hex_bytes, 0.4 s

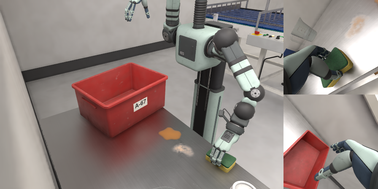R -18 182 1003, 0 100 0, -85 0 -53, 81, tips 13 -10 103, 18 89 104, 3 89 105, -11 90 102. L 277 628 590, 0 100 -1, 77 0 64, 50, tips 13 -9 105, 18 -71 105, 3 -72 105, -11 -71 102. Camera 651, -1 50 86, 100 3 0

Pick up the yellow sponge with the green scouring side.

8048028018008008000008008008008008008008008008008008008009307D862D7F8807880A608037DD7F87FF8267F48008347F57FE82C802
